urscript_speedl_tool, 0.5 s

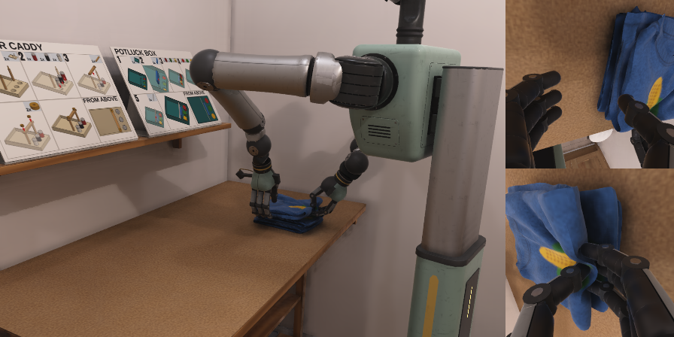R 240 498 1556, -48 81 32, 74 58 -35, 2, tips 0 -8 146, 23 -1 145, 0 11 149, -23 -1 145. L 70 459 1460, 18 93 33, 44 -37 82, 64, tips 0 42 145, 23 -40 147, 0 -40 147, -23 -40 147. Base. Camera 1363, 1 22 97, 100 -4 0

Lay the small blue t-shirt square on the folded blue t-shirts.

speedl(in_tool([-0.001, 0.009, -0.007, -0.01, 0.01, -0.01]), a=5) # right
rq_move(255) # right
set_thumb([0.000, 0.000, 0.000]) # right
set_index([0.000, 0.000, 0.000]) # right
set_middle([0.000, 0.000, 0.000]) # right
set_ring([0.000, 0.000, 0.000]) # right
speedl(in_tool([0.000, 0.000, 0.000, 0.00, 0.00, 0.00]), a=5) # left
rq_move(124) # left
set_thumb([0.000, 0.000, 0.000]) # left
set_index([0.000, 0.000, 0.000]) # left
set_middle([0.000, 0.000, 0.000]) # left
set_ring([0.000, 0.000, 0.000]) # left
set_base([0.000, 0.000, 0.000])
